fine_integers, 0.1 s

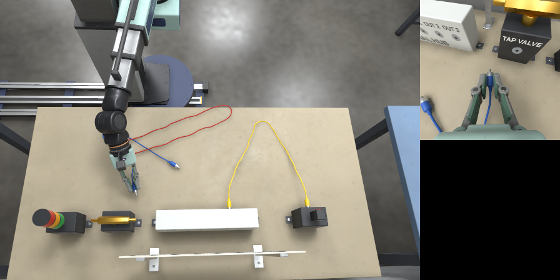R 4 -773 50, 23 -72 -66, -95 -31 0, 13. Camera 189 -983 1073, 7 34 -94, 100 -2 6
410,-77266,4954,20082,-14615,9094,1336

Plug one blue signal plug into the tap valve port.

-2485,-79091,5454,17849,-16474,8058,48
